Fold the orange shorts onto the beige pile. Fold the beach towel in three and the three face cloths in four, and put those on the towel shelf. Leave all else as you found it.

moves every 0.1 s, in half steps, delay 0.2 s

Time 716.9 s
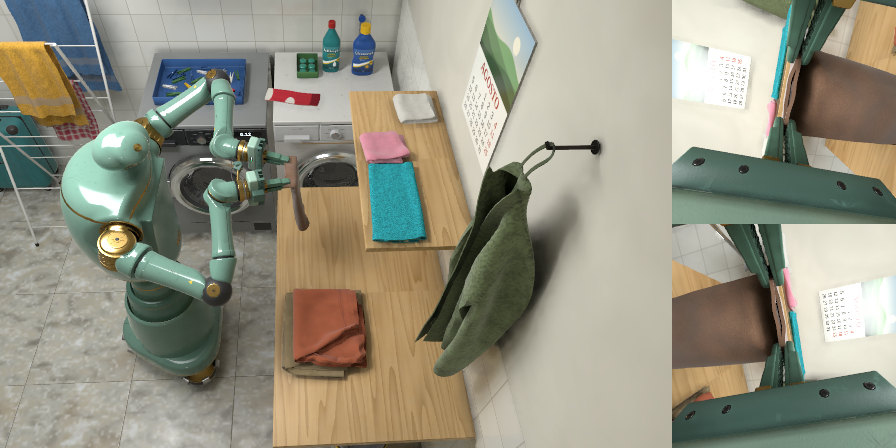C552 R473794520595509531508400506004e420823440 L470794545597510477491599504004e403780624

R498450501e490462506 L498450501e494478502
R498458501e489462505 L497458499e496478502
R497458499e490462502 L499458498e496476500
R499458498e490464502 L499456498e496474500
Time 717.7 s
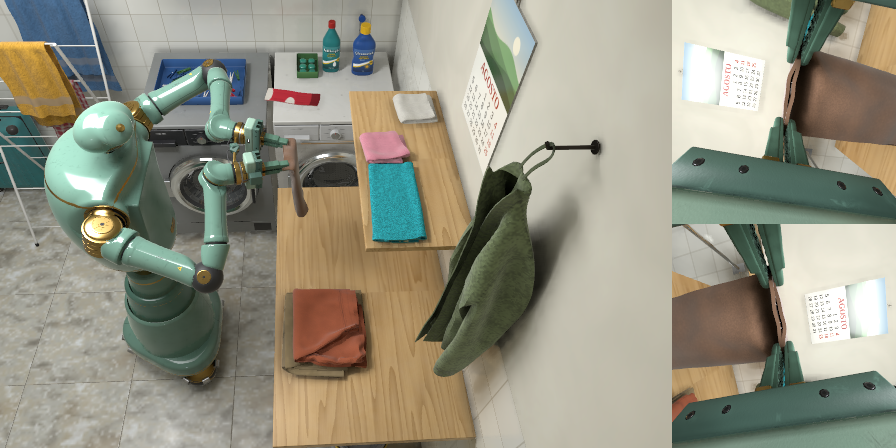C552 R473775520595509531508400506004e416807441 L470775545597510477491599504004e401770625

R499454498e493458503 L499454498e496470500
R497460499e493462503 L499462498e496474500
R498464501e493464503 L498462501e496474500
R500458500e493462503 L498458501e496472500
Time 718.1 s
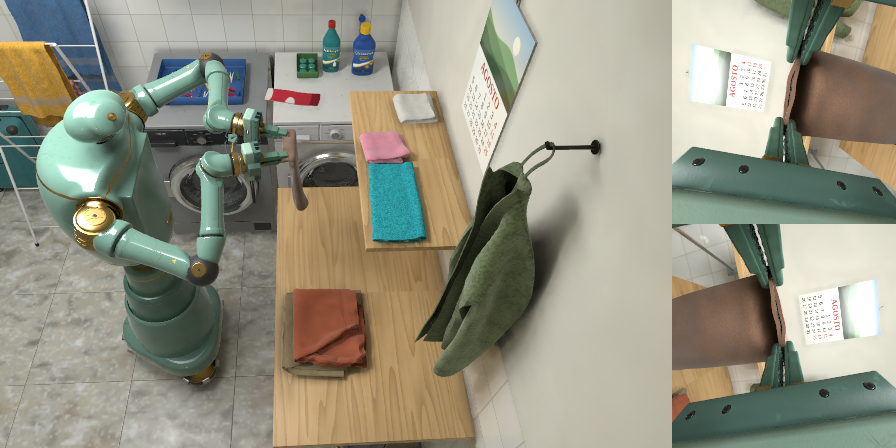C552 R473766520595509531508400506004e414798442 L470766544597510477491599504004e400764624

R500458500e493462503 L498458501e496470500
R498456501e494460502 L500458500e497470499
R498458501e494462502 L500458500e497472499
R500460500e495464504 L500460500e497474499
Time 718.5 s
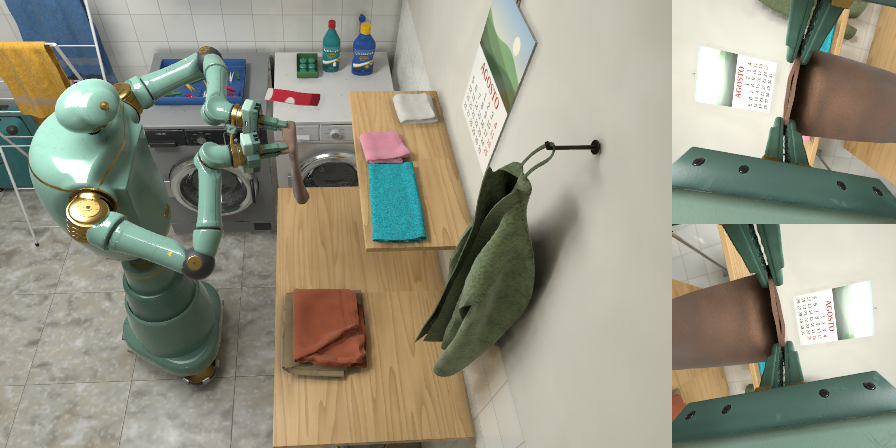C552 R473757520595509531508400506004e413790442 L470757545597510477491599504004e400758624

R500462500e494466502 L500460500e497474499
R497460499e494464502 L498460501e497474499
R497458499e494462502 L497460499e497474499
R499456498e495460504 L498456501e499472498
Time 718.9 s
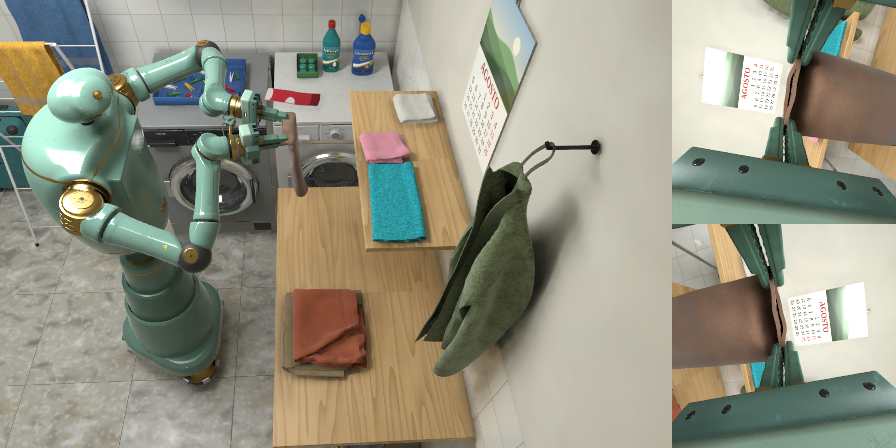C552 R474749521595509531508400506004e412782443 L471749545597510477490599504004e399751624

R500458500e495462504 L500456500e499472498
R500458500e496462506 L500456500e499474498
R500456500e498462505 L500456500e499476498
R498458501e498466505 L498462501e499480498
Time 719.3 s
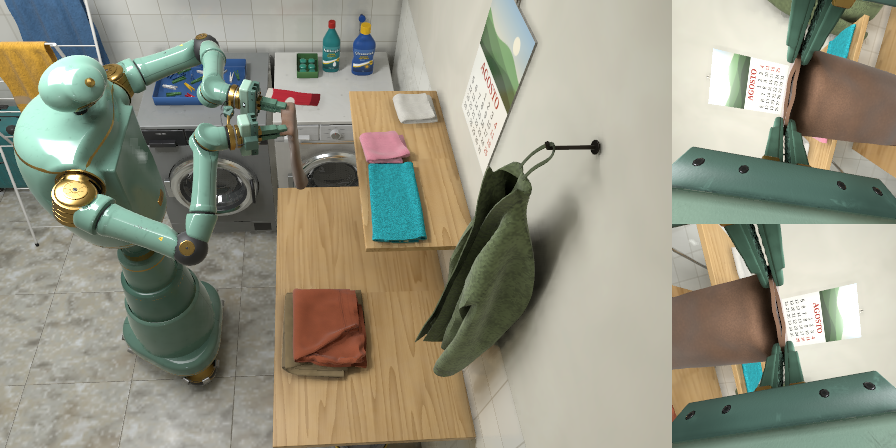C552 R474740520595509531508400506004e410774443 L471739545597510477491599504004e399745623

R497462499e496470506 L497464499e501482497
R497466499e495472504 L499466498e501484497
R500474500e494476502 L500472500e501488497
R500484500e495486504 L500484500e501502497
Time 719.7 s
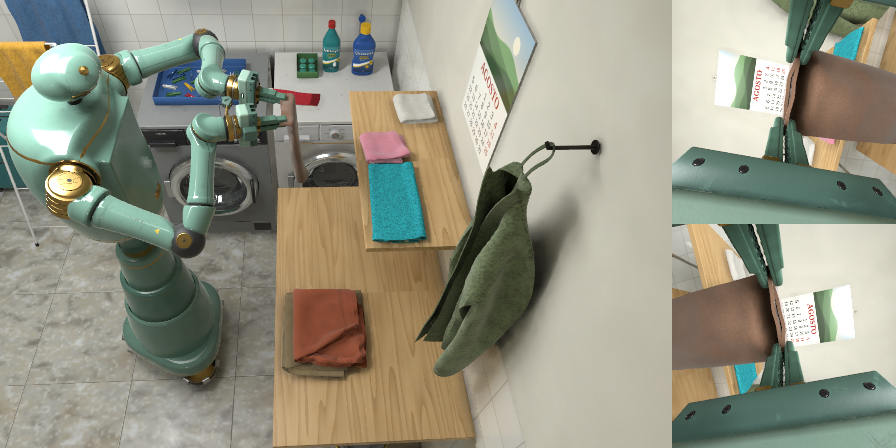C552 R474731520595509531508400506004e410767444 L471731545597510477490599504004e399741622

Re498496505 L498490501e501512497
R498498501 L498496501500500500500e501510497
Le501504497
hold
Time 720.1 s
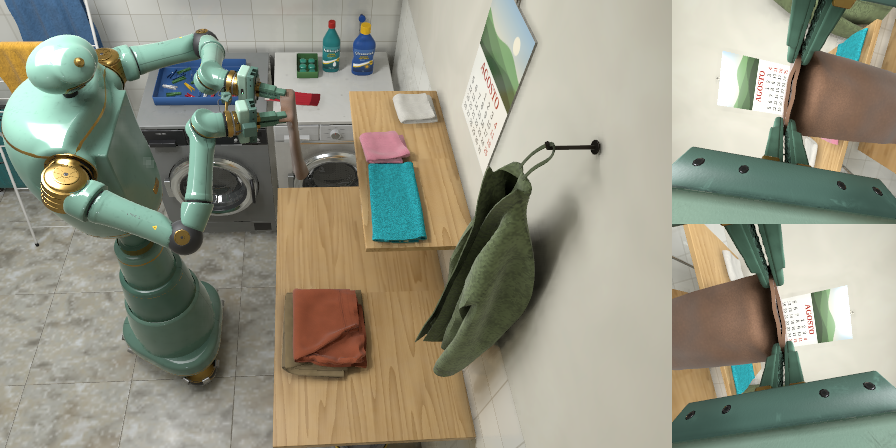C552 R474729520595509531508400506004e409764445 L471729545597510477490599504004e400740622

hold
hold
hold
B502503500
B505507500
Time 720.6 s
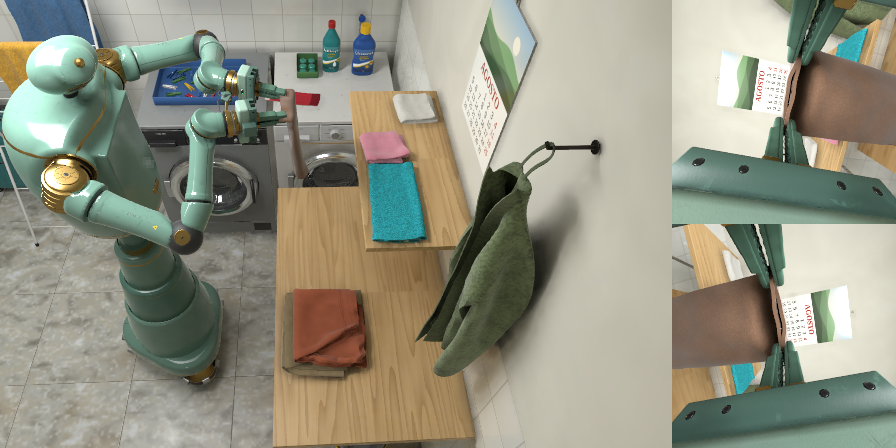C552 R474729520595509531508400506004e409764445 L471728545597511477490599504004e400741621

L502500504 B508512500
B511518500
B515523500
B518527500
